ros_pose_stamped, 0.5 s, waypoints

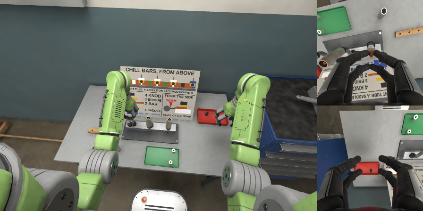R 473 -287 1024, 0 0 -100, -1 100 0, 40, tips 18 -28 147, 18 28 147, -18 28 146, -18 -28 146. L 495 197 982, 0 0 -100, 21 98 0, 9, tips 19 14 146, 18 -11 145, -18 -6 143, -18 6 143. Base. Head 5 55. Camera 105 7 1646, 57 5 -82, 9 -100 0
right_pose: {position: {x: 0.4730, y: -0.2868, z: 1.0243}, orientation: {x: -0.005, y: 1.000, z: 0.000, w: 0.002}}
right_gripper: {position: 0.0401}
right_thumb: {thumb_x: 0.0184, thumb_y: -0.0282, thumb_z: 0.1467}
right_index: {index_x: 0.0184, index_y: 0.0279, index_z: 0.1466}
right_middle: {middle_x: -0.0184, middle_y: 0.0277, middle_z: 0.1463}
right_ring: {ring_x: -0.0184, ring_y: -0.0284, ring_z: 0.1462}
left_pose: {position: {x: 0.4946, y: 0.1967, z: 0.9823}, orientation: {x: 0.105, y: 0.994, z: 0.000, w: 0.000}}
left_gripper: {position: 0.0089}
left_thumb: {thumb_x: 0.0187, thumb_y: 0.0144, thumb_z: 0.1463}
left_index: {index_x: 0.0184, index_y: -0.0105, index_z: 0.1455}
left_middle: {middle_x: -0.0184, middle_y: -0.0060, middle_z: 0.1433}
left_ring: {ring_x: -0.0184, ring_y: 0.0060, ring_z: 0.1433}
base: {forward: 0.0000, left: 0.0000, turn_left: 0.000}
head: {pan: 0.086, tilt: 0.959}

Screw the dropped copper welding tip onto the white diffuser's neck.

right_pose: {position: {x: 0.4732, y: -0.2872, z: 1.0241}, orientation: {x: -0.005, y: 1.000, z: 0.000, w: 0.002}}
right_thumb: {thumb_x: 0.0184, thumb_y: -0.0283, thumb_z: 0.1467}
right_index: {index_x: 0.0184, index_y: 0.0280, index_z: 0.1465}
right_middle: {middle_x: -0.0184, middle_y: 0.0278, middle_z: 0.1462}
right_ring: {ring_x: -0.0184, ring_y: -0.0285, ring_z: 0.1462}
left_pose: {position: {x: 0.4914, y: 0.1899, z: 0.9814}, orientation: {x: 0.289, y: 0.957, z: 0.000, w: -0.001}}
left_gripper: {position: 0.0000}
left_thumb: {thumb_x: 0.0186, thumb_y: 0.0055, thumb_z: 0.1423}
left_index: {index_x: 0.0184, index_y: 0.0012, index_z: 0.1403}
left_middle: {middle_x: -0.0184, middle_y: 0.0014, middle_z: 0.1399}
left_ring: {ring_x: -0.0184, ring_y: -0.0014, ring_z: 0.1399}
base: {forward: 0.0001, left: 0.0000, turn_left: 0.000}
head: {pan: 0.087, tilt: 0.959}
